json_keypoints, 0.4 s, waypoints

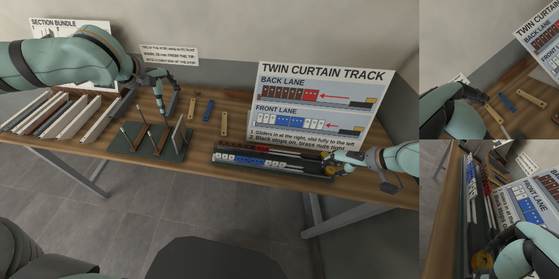R 457 -314 52, 0 0 -100, 63 77 0, 14, tips 11 21 105, 14 58 105, 5 37 58. L 469 203 262, 7 -22 -97, -99 8 -9, 81, tips 13 10 103, 18 -87 105, 4 -89 105. Base. Head 12 46. Camera 122 16 551, 61 14 -78, 20 -98 -2
{"right": {"points": [457.7, -313.9, 171.6, 446.6, -326.9, 51.6, 468.1, -300.7, 51.6], "thumb": [11.5, 21.3, 104.9], "index": [14.0, 58.2, 105.2], "middle": [5.5, 37.2, 58.1]}, "left": {"points": [460.6, 229.5, 378.4, 418.8, 207.3, 257.2, 518.7, 199.1, 266.0], "thumb": [12.5, 10.1, 103.3], "index": [17.7, -87.3, 104.9], "middle": [3.5, -89.4, 105.4]}, "base": [0.0, 0.0, 0.000], "head": [0.201, 0.800]}

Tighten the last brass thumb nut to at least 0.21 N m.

{"right": {"points": [457.2, -314.2, 172.0, 443.8, -330.1, 52.0, 470.0, -298.2, 51.9], "thumb": [13.2, 16.2, 104.9], "index": [13.1, 63.4, 105.4], "middle": [5.5, 37.2, 57.4]}, "left": {"points": [460.1, 229.4, 378.6, 418.4, 207.1, 257.4, 518.3, 198.8, 266.3], "thumb": [12.6, 10.4, 103.6], "index": [17.8, -89.4, 104.8], "middle": [3.6, -90.1, 105.2]}, "head": [0.204, 0.799]}
